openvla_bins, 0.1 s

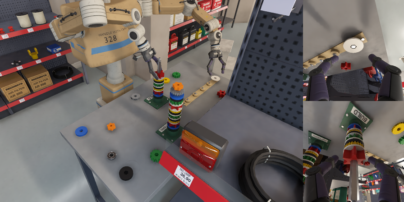R 37 -152 1036, 46 74 48, 23 -63 74, 74, tips 0 -45 146, 0 45 147. L 439 -193 1301, 12 97 19, 96 -16 22, 75, tips 0 46 146, 0 -46 147. Base. Camera 754, 1 -76 -65

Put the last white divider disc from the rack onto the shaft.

126 126 128 128 128 128 151 128 128 128 128 128 128 128 128 128 128 128 128 151 128 128 128 128 128 128 128 128 128
